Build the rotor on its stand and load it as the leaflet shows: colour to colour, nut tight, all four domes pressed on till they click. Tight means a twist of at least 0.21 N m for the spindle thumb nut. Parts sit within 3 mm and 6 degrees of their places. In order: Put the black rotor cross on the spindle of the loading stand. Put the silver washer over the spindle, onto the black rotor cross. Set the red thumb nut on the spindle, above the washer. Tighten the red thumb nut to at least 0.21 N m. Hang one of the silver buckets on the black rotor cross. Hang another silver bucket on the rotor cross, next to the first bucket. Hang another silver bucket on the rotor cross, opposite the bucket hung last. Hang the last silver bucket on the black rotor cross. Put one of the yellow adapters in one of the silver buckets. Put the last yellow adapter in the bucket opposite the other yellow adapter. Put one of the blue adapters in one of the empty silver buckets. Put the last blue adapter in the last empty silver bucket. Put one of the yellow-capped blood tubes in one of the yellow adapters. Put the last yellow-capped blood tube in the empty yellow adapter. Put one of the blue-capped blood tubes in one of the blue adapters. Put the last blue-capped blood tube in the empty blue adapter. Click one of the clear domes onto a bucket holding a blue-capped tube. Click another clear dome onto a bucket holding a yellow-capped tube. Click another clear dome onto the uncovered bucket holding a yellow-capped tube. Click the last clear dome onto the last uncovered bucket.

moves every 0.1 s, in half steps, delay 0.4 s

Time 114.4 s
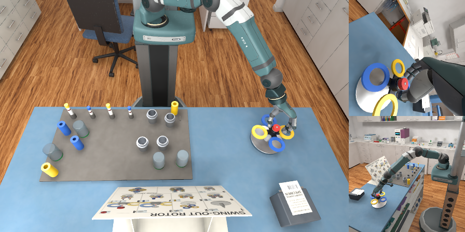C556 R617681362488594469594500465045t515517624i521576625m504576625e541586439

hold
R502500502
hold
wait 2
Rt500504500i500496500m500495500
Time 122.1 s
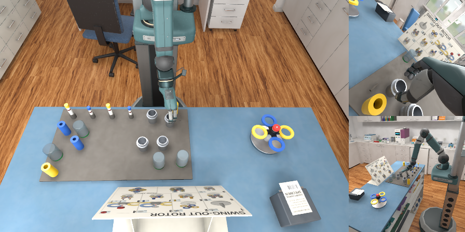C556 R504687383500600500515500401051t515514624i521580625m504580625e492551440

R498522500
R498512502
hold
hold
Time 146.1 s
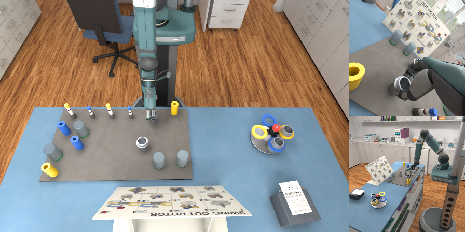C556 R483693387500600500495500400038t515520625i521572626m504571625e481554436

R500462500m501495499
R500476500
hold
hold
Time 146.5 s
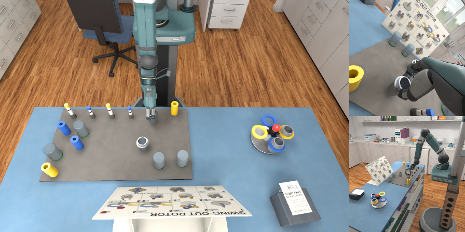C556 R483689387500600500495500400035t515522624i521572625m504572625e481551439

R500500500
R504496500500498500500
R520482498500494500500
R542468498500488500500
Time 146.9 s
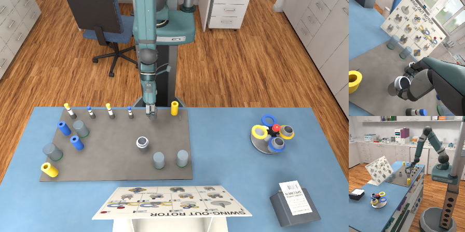C556 R483684387500600500495500400035t515522624i522571625m504571625e482548444

R572468498500480500500
R594476496500474500500
R606486492500472500500
R610490492500474500500
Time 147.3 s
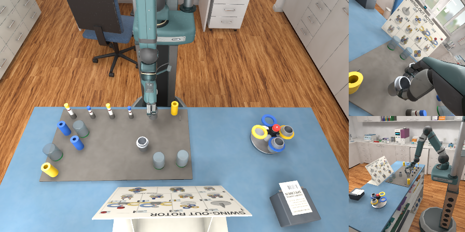C556 R485682387500600500497500400035t515522624i522571625m504571625e483547445

R612492494500474498500
R612492496500474498500
R612492496500474498500
R612494496500476500500
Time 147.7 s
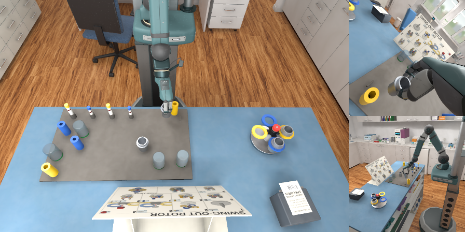C556 R502677386499600500514500401035t515522624i522571625m504571625e490544450

R612492496500476498500
R612492496498478498500t503515497
R612494496498478498500
R612492496500480498500
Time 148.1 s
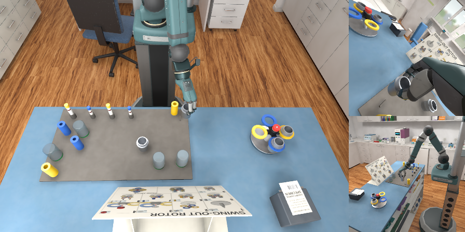C556 R525675384499600499533500406035t515522624i522571625m504571625e499545450

R610492496500480500500
R610492496498482500500
R610494496498482498500
R608494496500484498500
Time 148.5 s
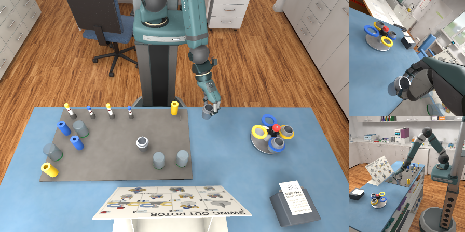C556 R548674382499600498549499413035t516521624i522571625m504571625e508548449

R608492496500484498500
R608492496498484498500
R606492496498486498500t500516497m500496499
R606492496500488498500
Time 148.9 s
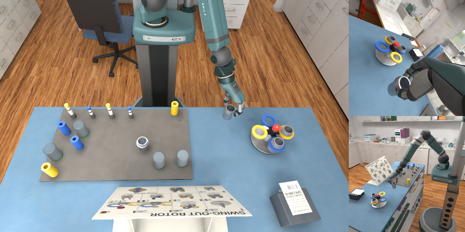C556 R571672380499600498561499420035t516521624i522571625m504571625e517553448

R606494496500488498500
R600498497498488498500
R576506497498490498500
R548514498
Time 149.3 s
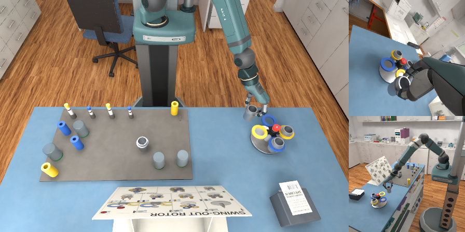C556 R594671379500600497569498428035t516521624i522571625m504571625e527560447

R522510500500498498500
hold
hold
hold
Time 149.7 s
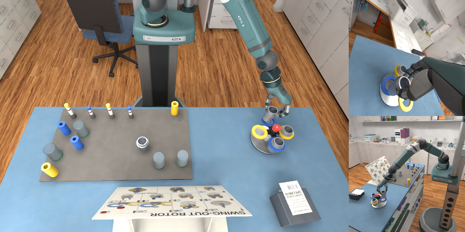C556 R615671378500600497575498434035t516522624i522571625m504571625e536570446

R500504500
R500510500
R500512500
R498512498
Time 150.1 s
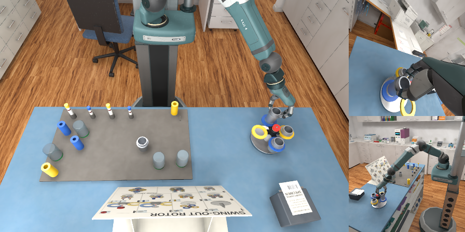C556 R617672378501600497576498435035t516522624i522571625m504571625e538572445

hold
hold
hold
R500524500
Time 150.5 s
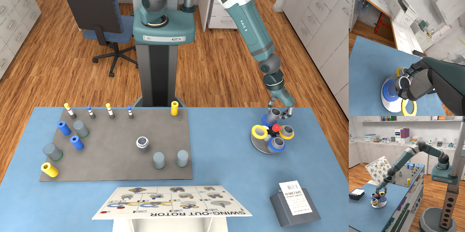C556 R618674378501600497576498435035t516522624i522571625m504571625e538573445

R500548500
R500550500
R500536500
R500520502
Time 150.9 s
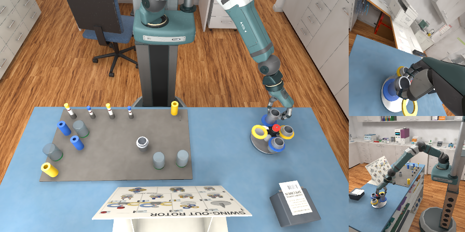C556 R617675377501600497575498434035t516522624i522571625m504571625e539574444

hold
hold
hold
Rt500508499i499494499m500498500
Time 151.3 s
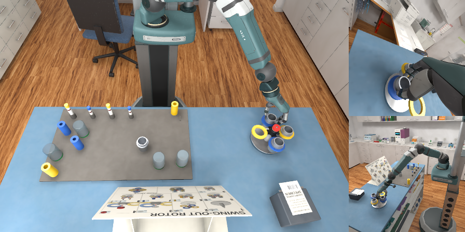C556 R618684377500600497576498434035t516522624i522571625m504571625e541579443

Rt501500500i500499500m500499500
Rt500498500i500502500m500502500
Rt500496500i500504500m500504500
Rt500493500i500508500m500509500
Rm500507500
Rt500497500i500504500
hold
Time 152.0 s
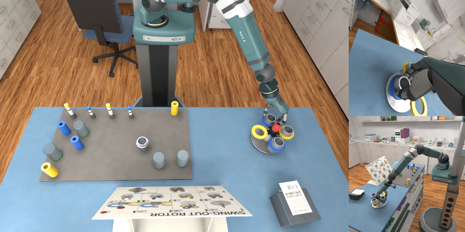C556 R618685377501600497576497435038t516520625i522573626m504572625e541580442

R498482500
R496454500
R488426497
R476410496500502500500
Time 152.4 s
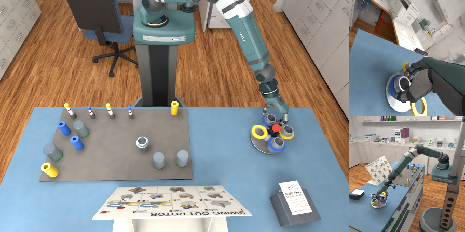C556 R618685378501600497576497435052t515514625i522580626m504580625e541580442

R459408492502506500500
R441418487502510500500
R422436485502512502500
R406456480502514502500
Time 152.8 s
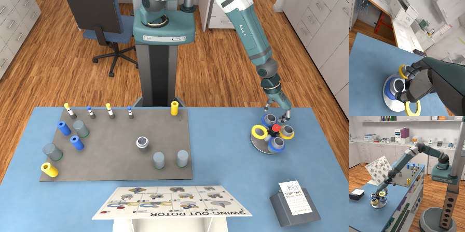C556 R617676377501600497575497434052t515514625i522580626m504580625e539574444

R398474479500514502500
R396488479500516500500
R394496477502518500500
R392498478502518502500
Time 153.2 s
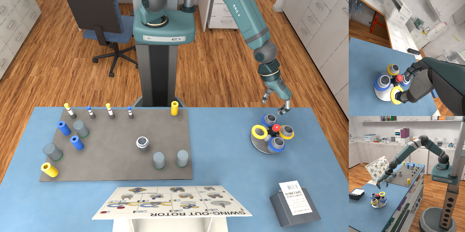C556 R604659375501600497571497429052t515514625i522580626m504580625e529560448

R391498476502518502500
R391498476502518502500
R391498476500520500500
R390498478500520500500
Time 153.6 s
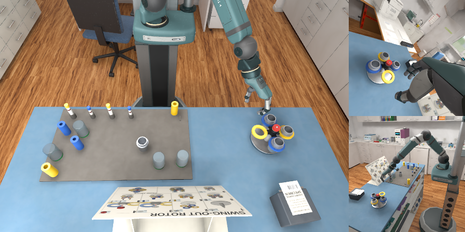C556 R582655371501600497562497421052t515514625i522580626m504580625e518552450

R390498478502520502500
R391498476502522502500
R391498476500522500500
R390498478500522500500
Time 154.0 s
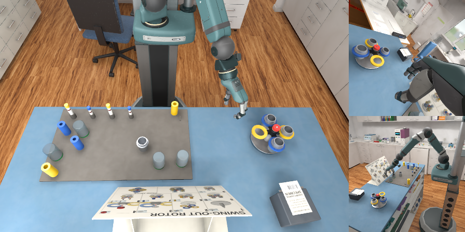C556 R560655367500600498550498413052t515514625i522580626m504580625e508547451

R390498478500522502500
R390498478500522502500
R389496476500522500500
R388498478502522500500
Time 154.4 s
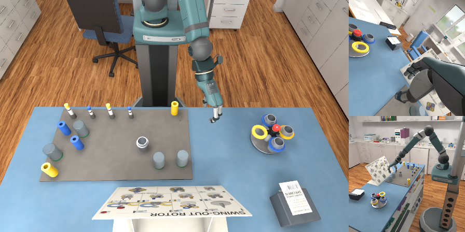C556 R537654363500600499535499406052t515514625i522580626m504580625e500544452

R388500478502522500500
R390504478500522500500
R394516479500522500500
R398534481500520500500
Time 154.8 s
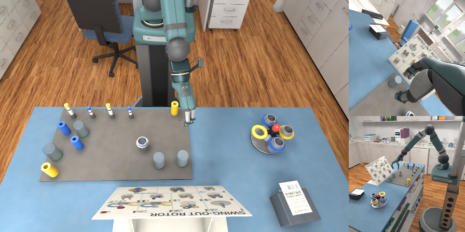C556 R514654358500600499519499402052t515514625i522580626m504580625e492543451

R410556482500516502500
R426576485500514502500
R447592491500510500500
R470600497
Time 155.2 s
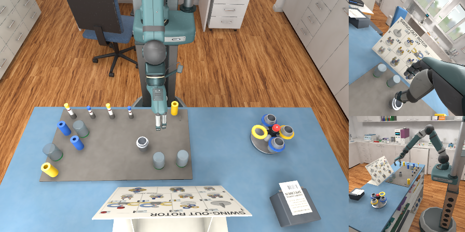C556 R491655354500600500502500400052t515514625i522580626m504580625e485544449

R484592499
R494574499498500500500
R498546500
R500520502
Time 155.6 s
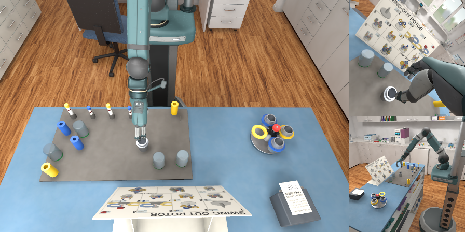C556 R476671351500600500491501400052t515514625i522580626m504580625e479552439

R500504502500500500500
hold
hold
R500512500
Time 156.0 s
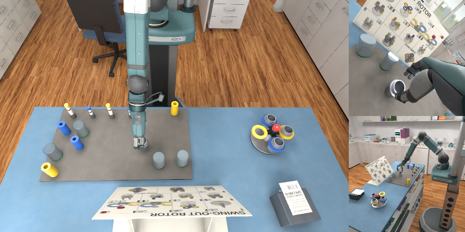C556 R474687351500600500490500400052t515514625i522580626m504580625e478561430

R500524500
R500526500
R500520500
R500512500
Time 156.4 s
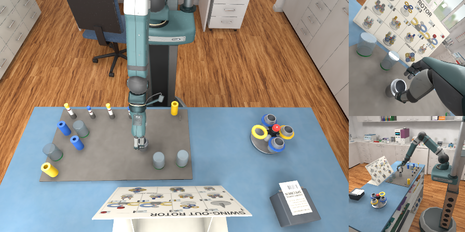C556 R474687351500600500490500400052t515514625i522580626m504580625e478562429

hold
R500500500
hold
Rt500507500i499494500m500494500
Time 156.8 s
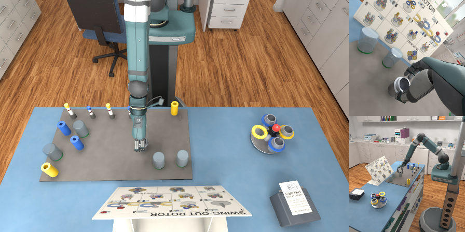C556 R474692351500600500490500400052t515514625i522580626m504580625e478565427

Rt500503500i499499500m500499500
Rt500508499i500495499m500498499
Rt500505500i500494500m500495500
Ri500495500m500495500
Rt499503500i500495500m500495500
Rt499499500i500501500m500495500
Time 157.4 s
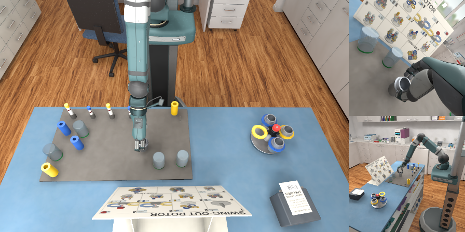C556 R474693351500600500490500400045t516517625i521577626m504577625e478565426

R500498500t500504499i500497500m500499500
R500494500t501511498i500494499m500498499
R500482500t501516497i500491498m500497499
R500468500t501512498i500493499
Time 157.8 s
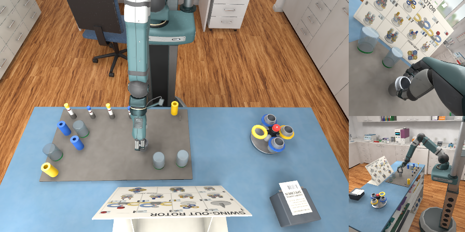C556 R474693351500600500490500400037t515521625i521572626m504573625e478565426

R500462502t501512498i499492499m500495499
R500460500t501513497i499491498
R500476500t501515497i499490498
Rt502516496i500489497m501494498
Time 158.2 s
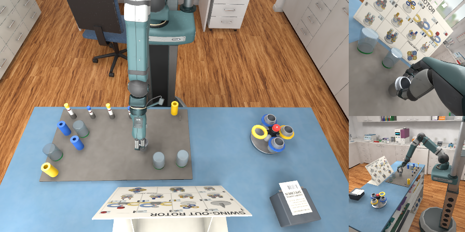C556 R474691351500600500490500400035t515522624i521571625m504572625e478564427

hold
R500498500
R504494502
R522482502500496500500
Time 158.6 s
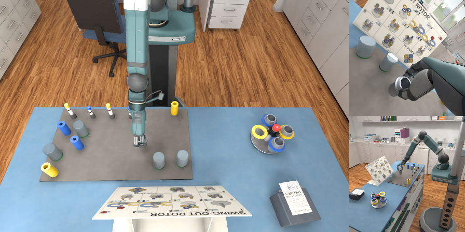C556 R474684351500600500490500400034t515522624i521571626m504572625e478559431

R545468504500490500500
R575468507500484500500
R599476511498480500500
R608486512500478500500
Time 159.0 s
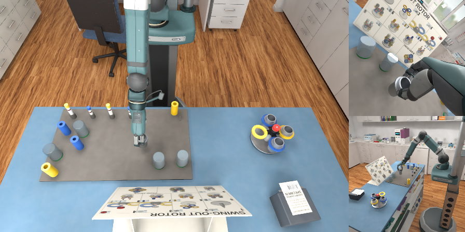C556 R474683351500600500490500400034t516522624i522570625m504572625e478559431

R611488510500478500500
R614490512500478498500
R614492512500478498500
R614492512498478498500
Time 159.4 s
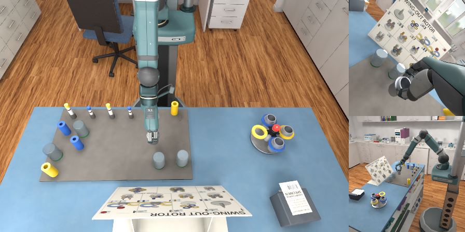C556 R489678353500600499501499400034t516522624i522570625m504572625e485555435

R614492512498478498500
R614492512500478500500
R614492514500478500500
R614492514500480498500
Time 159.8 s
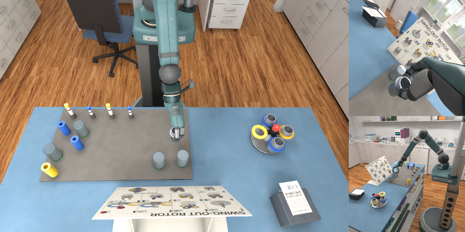C556 R513675355500600499518499402034t516522624i522570625m504572625e494554437

R614492512500480498500
R612492514500480498500
R612492514498482498500
R612490514498482498500
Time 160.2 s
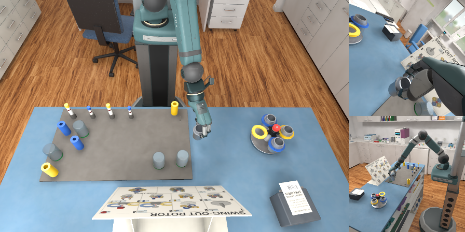C556 R536674357500600499534499406034t516522624i522570625m504572625e504555438

R614492514500482498500
R614492512500482498500
R610494514498482498500
R610494514498484498500
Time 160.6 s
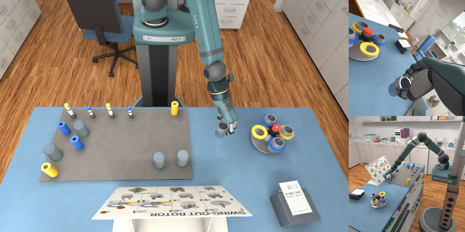C556 R560672359501600498547498412034t516522624i522570625m504572625e513558439

R606496513500486498500
R581504511500490498500
R553512507500492498500
R526510504
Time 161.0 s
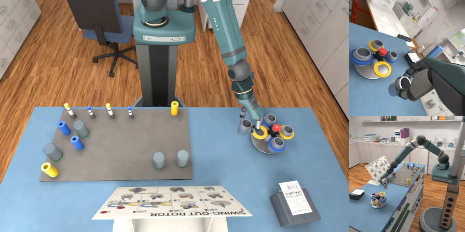C556 R584671361501600498559497419034t516522624i522570625m504572625e523564440

hold
hold
hold
R498500502
